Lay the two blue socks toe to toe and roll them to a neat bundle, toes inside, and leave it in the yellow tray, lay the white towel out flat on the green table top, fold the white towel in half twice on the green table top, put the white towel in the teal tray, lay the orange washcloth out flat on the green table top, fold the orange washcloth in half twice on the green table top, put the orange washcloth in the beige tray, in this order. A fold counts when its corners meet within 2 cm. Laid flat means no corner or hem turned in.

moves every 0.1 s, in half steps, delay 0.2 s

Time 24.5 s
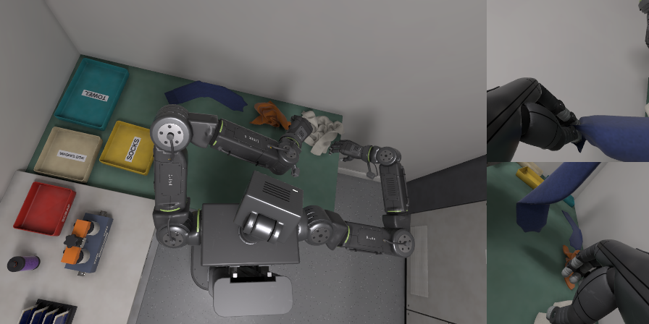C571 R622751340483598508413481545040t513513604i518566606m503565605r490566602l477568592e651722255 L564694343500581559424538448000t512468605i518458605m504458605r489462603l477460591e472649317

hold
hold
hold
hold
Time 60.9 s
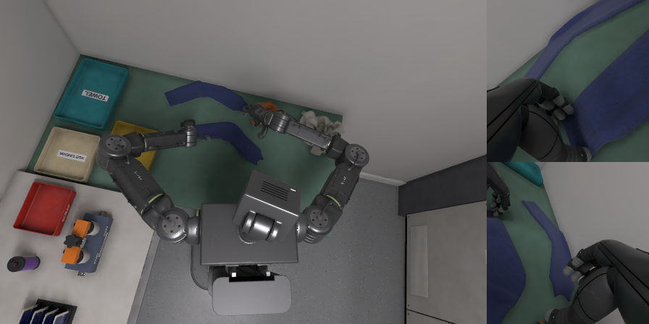C571 R536766384489599513436483575045t513510604i518568605m503568605r490568602l477570591e623722326 L473794379499600501511501401050t513493604i518431605m503429604r489433603l476431593e419712321

Lm501505501
Lt500497500i500502500m500500501r500502500l500502500
Lt500492500i500505500m500501500r500505500l500505500
L500492500t500488500i500506500m500502500r500505500l500505500
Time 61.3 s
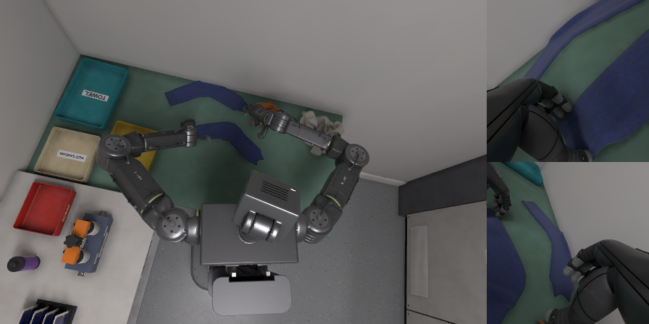C571 R536766384489599513436483575045t513510604i518568605m503568605r490568602l477570591e623722326 L473794379499600501511501401052t513493604i518429605m504428605r489429602l477427592e419712321

L498476501503498500500t500492500i500504500m500502500r500504500
L495456504506496500500i500503500m500503500r500504500l500503500e495476497
L491436505506496500500i500502500m500503500r500505500l500504500
L489428509506496500500t499509500i500495500m500499500r500494500l500494500
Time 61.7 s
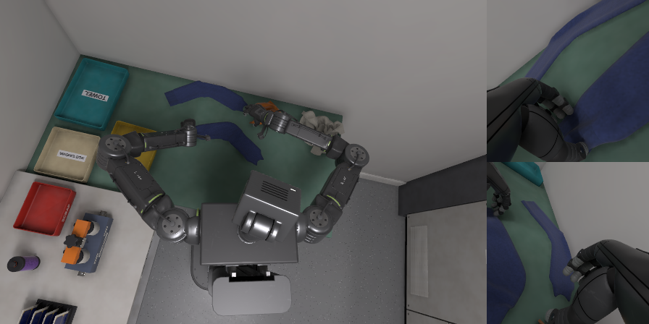C571 R536766384489599513436483575045t513510604i518568605m503568605r490568602l477570591e623722326 L473793379499600501512501401039t513483604i517434605m503430605r489434602l477432592e419711321

L488430513506496500500
L483442520508494501500m500498500
L477458525513490502500
L472472535515488505500
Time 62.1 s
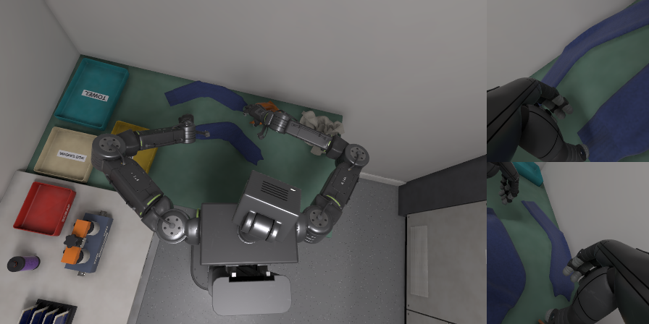C571 R536766384489598513436483575045t513510604i518568605m503568605r490568602l477570591e623722326 L471783381499600504514504401045t512489604i518432605m503430605r489431602l477428592e417706319

L465480546518486506500
L459486556518486506500e508502509
L452490570518484506500
L446492581520484504500
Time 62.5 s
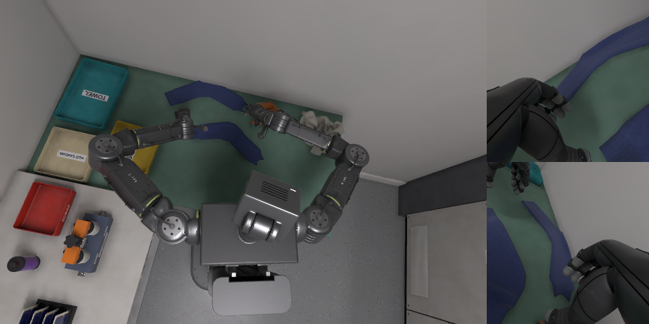C571 R536766384489599513436483575045t513510604i518568605m503568605r490568602l477570591e623722326 L467777387497599511519512403049t512492604i518430605m503429605r489429602l477427592e416705318

L439494592520484504500e521510521
L431496601521486506500
L425496609521486506500
L435496593518488506500
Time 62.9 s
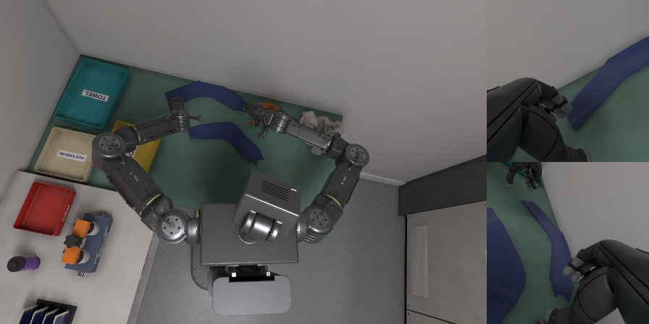C571 R536766384489599513436483575045t513510604i518568605m503568605r490568602l477570591e623722326 L459776400493598521527522406049t512492604i518430605m503429605r489429602l477427592e418706320

L457498561511492504500
hold
hold
L498498501
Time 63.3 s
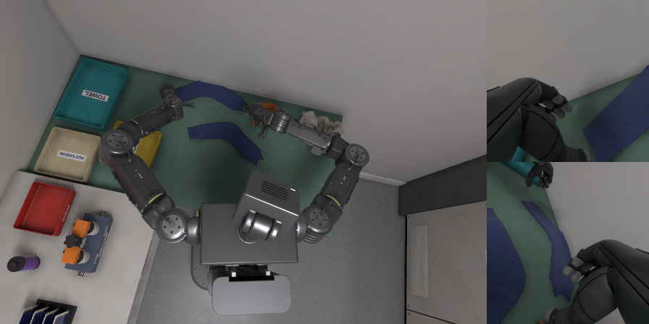C571 R536766384489599513436483575045t513510604i518568605m503568605r490568602l477570591e623722326 L448776415489595528533530411049t512492604i518430605m503429605r489429602l477427592e422709323

hold
hold
R489516536499496496500t500505500i500495500m500495500r500495500l500494500 L498508507496498498500t501495500i500504500m500505500r500505500l500504500
R479532574501492492500 L495518515490496495500t501488499i500506500m500503500l500505500
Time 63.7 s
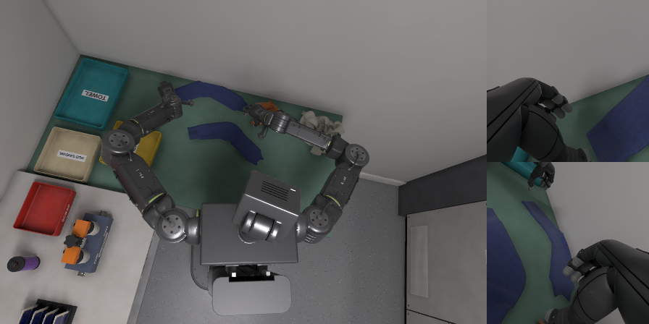C571 R536766384489599513436483575045t513510604i518568605m503568605r490568602l477570591e623722326 L447776417489595529533531411049t512492604i518430605m503429605r489429602l477427592e423709324

R473544600501490489500t500505500i500495500m500495500r500495500l500495500 L491526523486494493500t500498500i500502500r500502500l500500499e535504525
R471550607502488487500t500503500i500498500m500499500 L490530525484492493500t500493500i500504500m500502500r500501500l500502500
R474548602502488487500t501516497i500492499m500496499 L491528521484492493500t500503500i500500501r500501500
R475548593504488486500t500502500i500499500m500499500 L493528516484492493500t500502500l500502500
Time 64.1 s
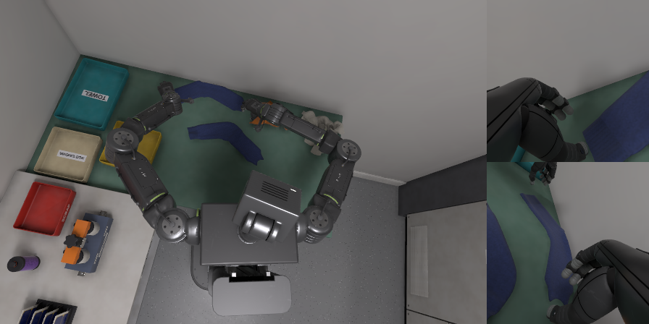C571 R533771395493599512432486572035t513515604i517563605m503563605r490563602l477564591e616723330 L446779419491597524536526410039t513485604i517434605m503433605r489433602l477430592e425710326

R478546582504488486500t501512498i500493499m500495499 L495528515484492493500i500499500
R481544569504490486500t499493501i500503500m500501500 L496528514484492493500
R483544554505490488500 L496528511484492493500
R486544541505490488500t499492501i500504501 L498526507484492493500
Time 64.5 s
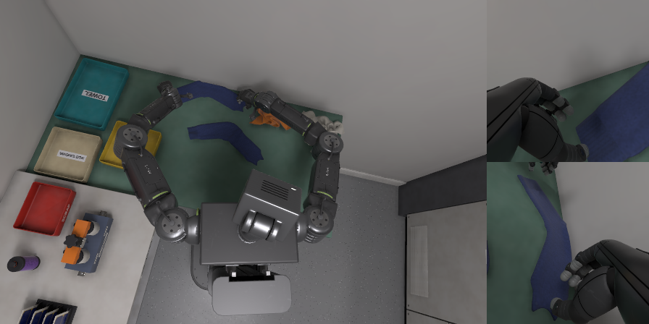C571 R529779410499599512426491567021t514525603i517558605m503560605r490563602l477564592e601724337 L445784422494599514541516410040t513487604i517435606m504434605r489434602l477432592e431712330

R489544528502492490500 L498524504486494493500
R493542519501496492500 L500524500490498495500
R495542512499498493500 L500524500493500495500
R495542510498500494500 L499524498
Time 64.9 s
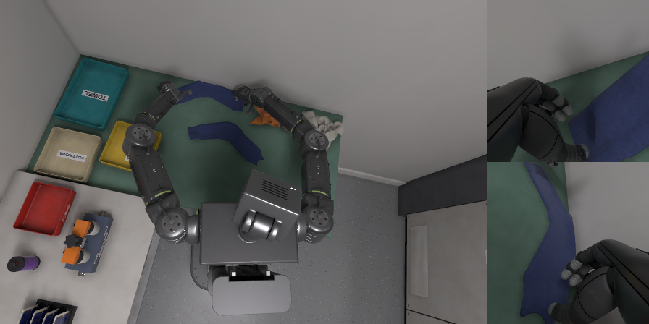C571 R527786417505599513422495563032t512517604i517562605m503562605r490563602l477564592e589727339 L444789424497600505545506411040t513487604i517434605m504434605r489434602l477432592e436715332

R497542505498502494500 L499524498496500498500
R497538503496502495500 L502522499496500498500
R499526498 L503516497
hold
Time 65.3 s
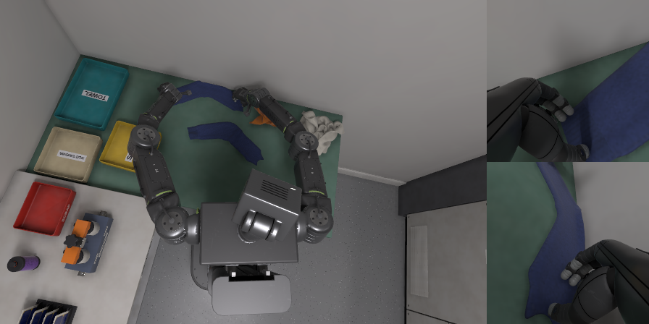C571 R526793419508599511422499563032t512517604i517561606m503562605r490563602l477564592e581730339 L444793424499600502544502410040t513487604i517434605m504434605r489434602l477432592e439718333

hold
hold
hold
Rt500503500i501497500m500498500r500497500l500497500 Lt500497500i500503500m500503500r500503500l500503500
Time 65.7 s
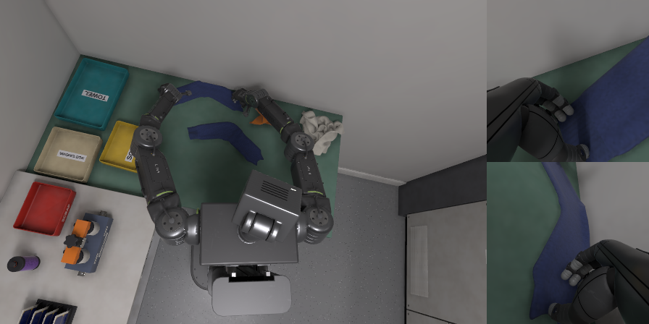C571 R526795419508599511422500563032t512517604i517561605m503562605r490563602l477564592e577731339 L444794424499600501545501410040t513487604i517434605m503435605r489434602l477432592e441720333

Rt500505500i501495500m500496500r500495500l500495500 Lt500495500i500505500m500505500r500505500l500505500
Rt500505500m500496500l500495500 Lr500505500l500505500
R503504497t500504500i500495500m500496500r500495500l500495500 Lt500496500i500505500m500505500r500505500l500505500
Rt500504500i500495500m500496500r500495500l500495500 Lt500496500i500505500m500505500r500505500l500505500
Rt500504500i500495500m500496500r500495500l500495500 Li500505500r500505500l500505500
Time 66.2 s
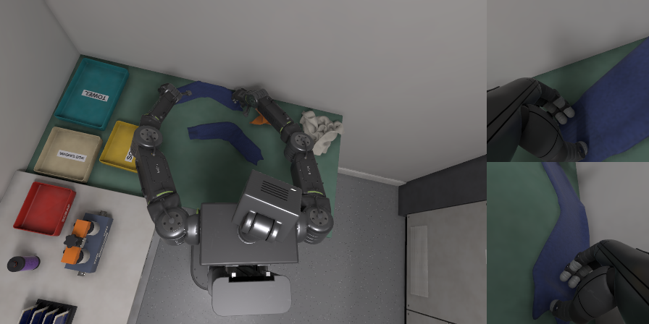C571 R526795419508599511422500563024t513521604i518558605m503558605r490558602l477559592e577731339 L444794424499600501544501410032t512483604i517439605m503439605r489439602l477437592e441720334

R505504496t500504500i500495500m500496500r500495500l500495500 Lt500496500i500505500m500504500r500505500l500505500
Rt500504500i500495500m500496500r500495500l500495500 Lt500496500i500505500m500504500r500505500l500505500
Rt500504500i500495500m500496500r500495500l500495500 Lt500496500i500505500m500504500r500505500l500505500
Rt500504500i500495500m500496500r500495500l500495500 Lt500496500i500505500m500504500r500505500l500505500
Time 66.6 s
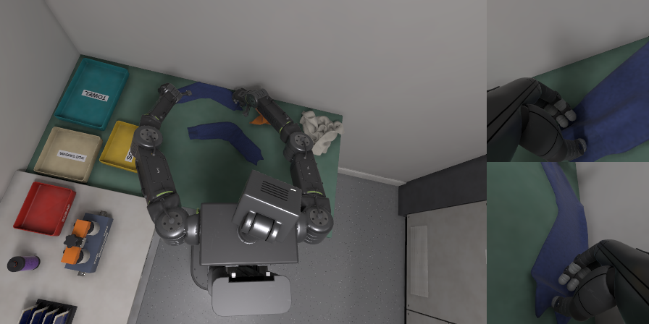C571 R526795420508599511422500563014t513526604i518552605m503553605r490552602l477553592e576731339 L444794424499600501544501410023t513480604i517444605m503444605r489445602l477443592e441720334

Rt500504500i500495500m500496500r500495500l500495500 Lt500496500i500505500m500504500r500505500l500505500
Rt500504500i500495500m500495500r500495500l500495500 Lt500496500i500505500m500504500r500505500l500505500
Rt500505500i500495500m500495500r500495500l500495500 Lt500495500i500505500m500504500r500505500l500505500
Rt500505500i500494499m500495500r500495500l500495500 Lt500495500i500506500m500504500r500505500l500505500
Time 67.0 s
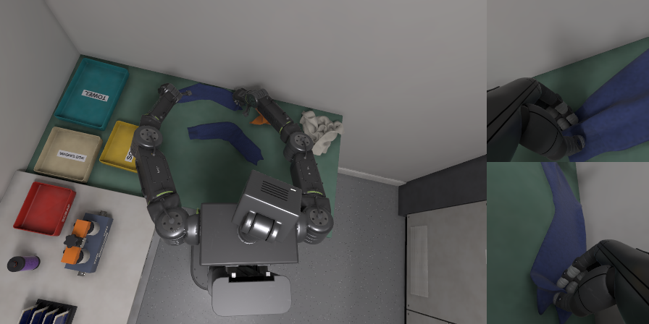C571 R526795420508599511422500563005t513530605i517547605m503548605r490546602l477547592e576731339 L444794424500600501544501410013t513476604i517450605m504450605r489451602l477449592e441720334

Rt500506500i500499500m500495500r500495500l500495500 Lt500495500i500506500m500504500r500505500l500505500
Rt500508499m500494500 Lt500495500i500506499m500504500r500505500l500506500
Rt500503499m500494500 Lt500495500i500506498m500504500r500506500l501505500
Rt501516494i500491497m501496497 Lt500493499m500505500
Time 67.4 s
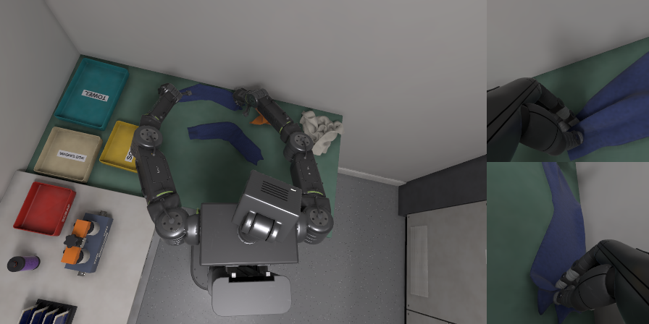C571 R526795420508599511422500563000t513532606i518545606m503544606r490540603l477541592e576731339 L444794424500600501544501410003t513471605i518456606m504454605r489457602l476456592e441720334

R505504496t503532485i499482492m501491494 L500500497t500497499m500505500
R503486495500502500500t506545472i497475487m502488492 L502484496501502502500i500501500m500506500
R503466492503502500500t507546469i497473485m502486492 L502466493504504502500t501482494i499508497m500504498
R502448487505504503500m503487492 L505448490507504502500t504466484i498517492m501507495
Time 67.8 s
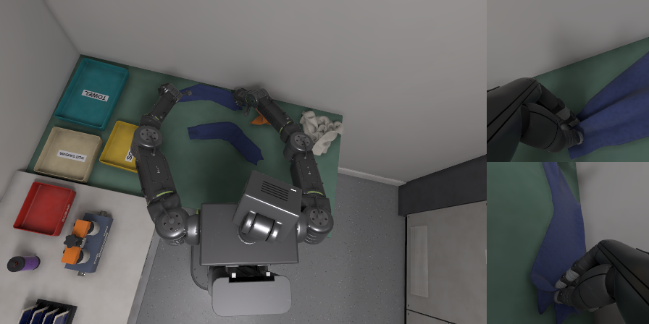C571 R526795420508599510422500563000t512533605i517544606m502542606r490539602l477539592e576731339 L444794424499600501544501410001t513471605i518457606m503458606r489462602l477460592e441720334

R504438480504506505500 L505438485508506503500t507455470i497525485m501511491
R505438475505506506500 L507436481510506505500m501512492
R503442473504506505500 L510440478508506503500i497526485
R502448472504504505500t508539472m502484491 L513446478508506503500
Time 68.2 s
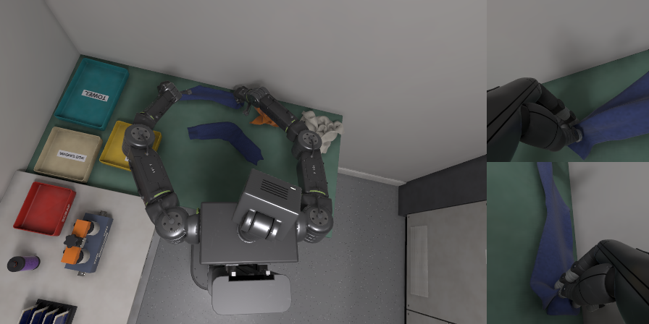C571 R526788418508599513424498565000t511540604i518543606m502544607r490538602l477539592e583728340 L445787423498600505542505409000t513468605i518456606m504459605r489462602l477460592e436715332

R502452469502506506500 L517450477508506503500e474466488
R506456461501508504500e544476496 L519454473505510503500
R508458454498510501500 L525458468504514502500e474470485
R514460443497512500500 L530460461500516500500
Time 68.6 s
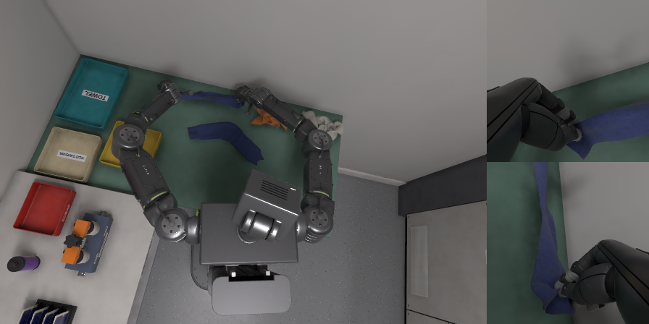C571 R526780414506599514426494567000t511540604i519543606m503545607r490538602l477539592e592725339 L447779420496599510539511408000t513467605i518456606m504459605r489462602l477460592e429709329

R519466431496512498500 L536466453500516500500
R527466418495512497500 L544466447500518500500
R535466406495512497500 L552468437499518498500
R545470396496514495500e573482471 L556470431499518498500
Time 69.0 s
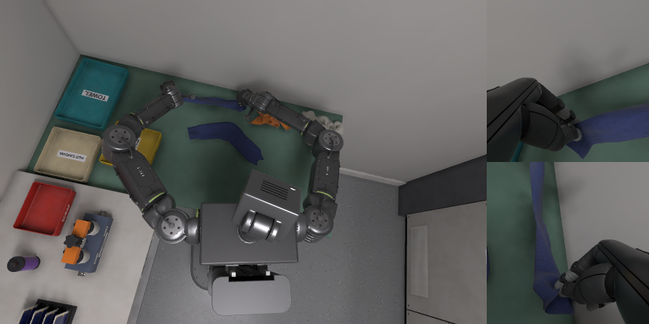C571 R529774405507599513431495572000t511541604i519543606m504545607r490538602l477539592e600721338 L451772414496599511531512406000t513467605i518456606m504459605r489462602l477460592e425704326

R550474386496514495500 L562474425499518498500
R555478376495514497500 L567476421500518500500
R556480372495512497500 L570478422498518501500
R543486400495510497500 L554484440e493486492
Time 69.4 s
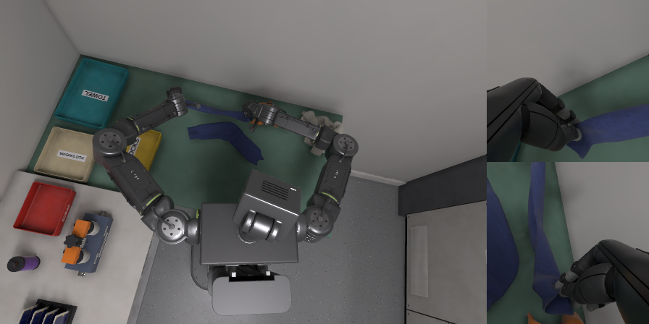C571 R535769389509599511436498577000t511541604i519543606m504545607r490538602l477539592e612719333 L460768403497599512522512403000t513467605i518456606m504459605r489462602l477460592e419701321

L532490464
L513496484
L503500495499502498500
L500500497
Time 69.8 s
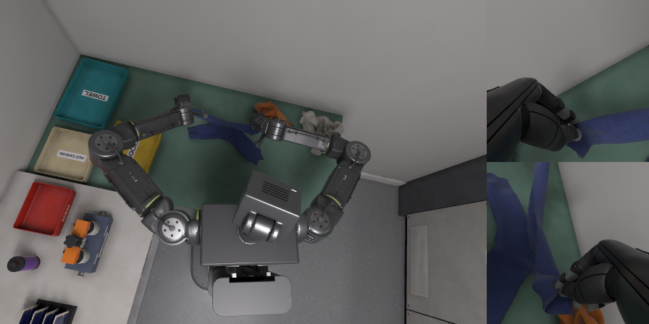C571 R542767374511599509440499580000t511541604i519543606m504545607r490538602l477539592e622718327 L468765395497599512515512402000t513467605i518456606m504459605r489462602l477460592e418700319

hold
hold
hold
R500498497
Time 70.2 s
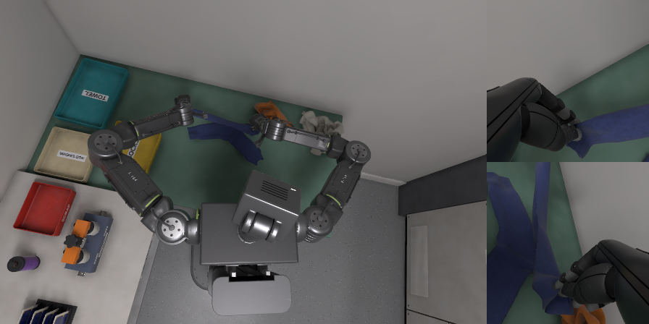C571 R542767374511599508440501580000t511541604i519543606m504545607r490538602l477539592e622718327 L468766394498599511515511402000t513467605i518456606m504459605r489462602l477460592e417699319

hold
hold
hold
hold
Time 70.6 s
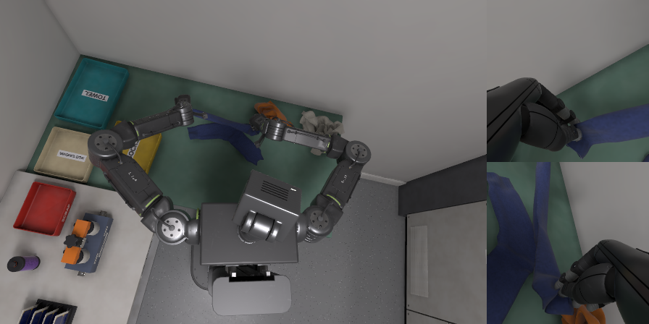C571 R542767374511599508440501580000t511541604i519543606m504545607r490538602l477539592e622718327 L468766394498599511515511402000t513467605i518456606m504459605r489462602l477460592e417699319

hold
hold
hold
hold
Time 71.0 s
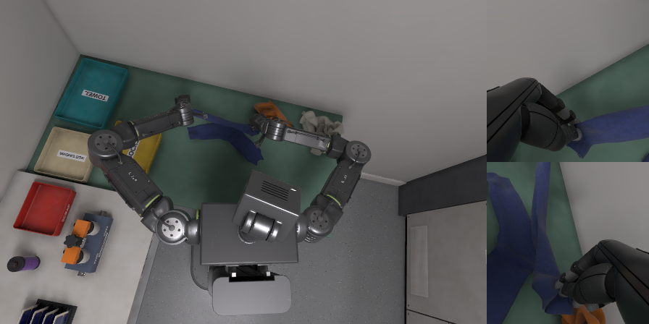C571 R542767374511599508440501580000t511541604i519543606m504545607r490538602l477539592e622718327 L468766394498599511515511402000t513467605i518456606m504459605r489462602l477460592e417699319

hold
hold
hold
hold
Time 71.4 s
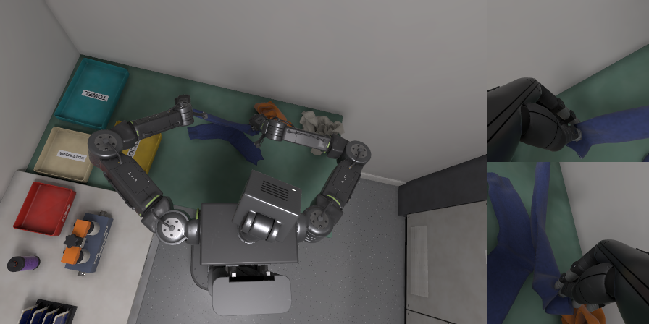C571 R542767374511599508440501580000t511541604i519543606m504545607r490538602l477539592e622718327 L468766394498599511515511402000t513467605i518456606m504459605r489462602l477460592e417699319

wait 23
R505512515 L507510515497500500500
R509524529500502503500 L513522531
R513534536498504504500e496508501 L517534541494502500500
R514536535498504504500 L518538540494502500500
R512536526498506504500 L518536530496502498500
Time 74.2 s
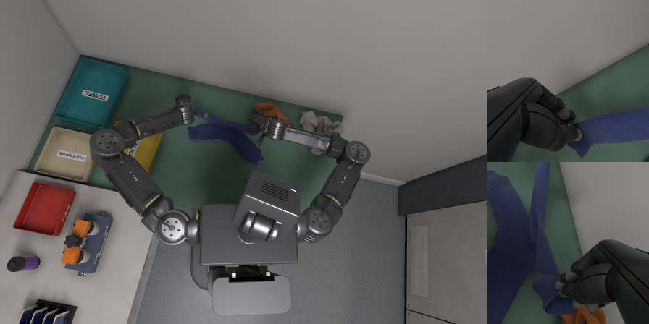C571 R542768376511599508440501580000t511541604i519543606m504545607r490538602l477539592e622719327 L469767396498599510515510402000t513467605i518456606m504459605r489462602l477460592e419700321

R510536515 L514534520496502498500
R507534502500504503500 L511532506496502498500
R503532492 L507532496496502498500
R504530480 L504532483496502498500
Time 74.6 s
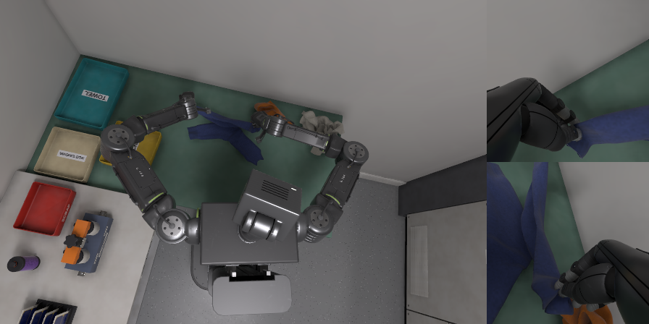C571 R544775381509599506442500582000t511541604i519543606m504545607r490538602l477539592e621720327 L472773402499600507514507401000t513467605i518456606m504459605r489462602l477460592e424703325

R502528472498500501500 L499532474496502501500
R501528462 L497530466496502501500
R499528459498500501500 L497528460e492506494
R498528454 L499526459496502498500
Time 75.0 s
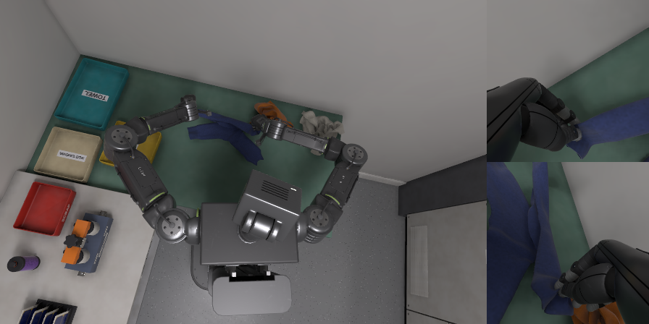C571 R544780379508599506443500582000t511541604i519543606m504545607r490538602l477539592e622723326 L473779401499600504512504401000t513467605i518456606m504459605r489462602l477460592e425706326

R496528453498500501500 L499524459496502498500
R496526456 L499524462
R496524459 L498524464497500500500
R496522461498500501500 L498522464
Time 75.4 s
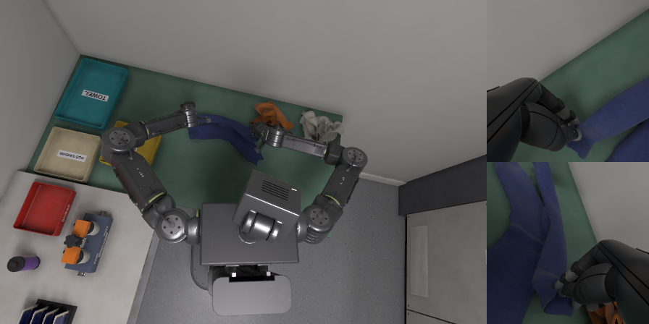C571 R544784372508600505443500582000t511541604i519543606m504545607r490538602l477539592e623726323 L472783395500600502512502401000t513467605i518456606m504459605r489462602l477460592e423707324

R496520461 L500520466
R496518464 L498518464
R494518463498500501500 L497516466
R497516463 L496514464
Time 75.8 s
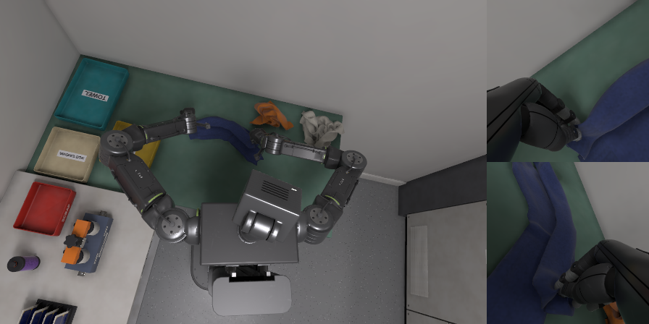C571 R543788366507600504443501582000t511541604i519543606m504545607r490538602l477539592e624729322 L472787389500600501512501401000t513467605i518456606m504459605r489462602l477460592e421709323

R496516461 L497514463
R496514461500500503500 L497514463
R497512463 L497512466
R498508473 L498508476
